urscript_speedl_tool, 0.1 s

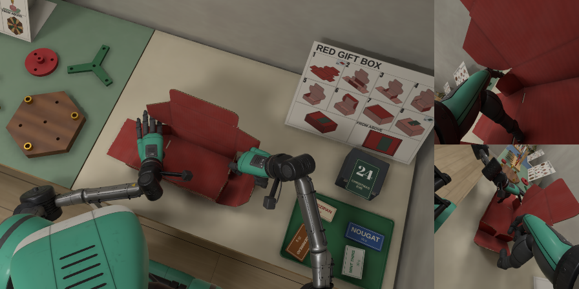R 108 1072 363, 0 100 0, -87 0 49, 25, tips 16 17 109, 17 70 108, 6 44 67, -10 41 61, -21 39 55. L -155 1187 518, -3 88 47, 8 47 -88, 96, tips 15 31 113, 22 -116 120, 4 -156 99, -17 -145 98, -39 -123 85. Base. Camera 1226, 2 92 40, 100 -2 0

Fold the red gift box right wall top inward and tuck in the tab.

speedl(in_tool([0.012, -0.107, -0.029, -0.54, 0.37, -0.22]), a=5) # right
rq_move(175) # right
set_thumb([-0.003, 0.015, -0.017]) # right
set_index([0.000, 0.000, 0.000]) # right
set_middle([0.000, 0.000, 0.000]) # right
set_ring([0.001, -0.003, 0.012]) # right
set_little([0.000, 0.000, 0.000]) # right
speedl(in_tool([0.000, 0.000, 0.000, 0.00, 0.00, 0.00]), a=5) # left
rq_move(0) # left
set_thumb([0.000, 0.000, 0.000]) # left
set_index([0.000, 0.000, 0.000]) # left
set_middle([0.000, 0.000, 0.000]) # left
set_ring([0.000, 0.000, 0.000]) # left
set_little([0.000, 0.000, 0.000]) # left
set_base([0.000, 0.000, 0.00])
